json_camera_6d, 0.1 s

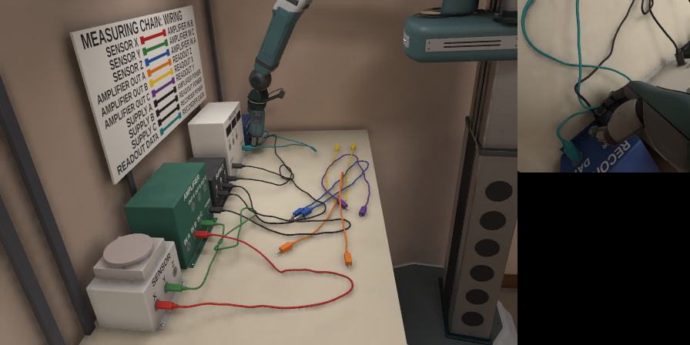R -11 -133 1460, -11 34 93, -7 93 -35, 26, tips 16 27 124, 24 68 125, 6 67 125. Base. Camera 567, -9 -89 -44
{"arm": {"position": [-0.011, -0.133, 1.460], "rotation": [0.991, 0.104, 0.078, -0.070, 0.933, -0.353], "gripper": 0.026, "thumb": [0.016, 0.027, 0.124], "index": [0.024, 0.068, 0.125], "middle": [0.006, 0.067, 0.125]}, "base": [0.000, 0.000, 0.000]}

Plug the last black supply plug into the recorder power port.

{"arm": {"position": [-0.011, -0.134, 1.460], "rotation": [0.992, 0.103, 0.078, -0.069, 0.933, -0.352], "gripper": 0.019, "thumb": [0.015, 0.031, 0.124], "index": [0.024, 0.063, 0.125], "middle": [0.006, 0.062, 0.125]}, "base": [0.000, 0.000, 0.000]}
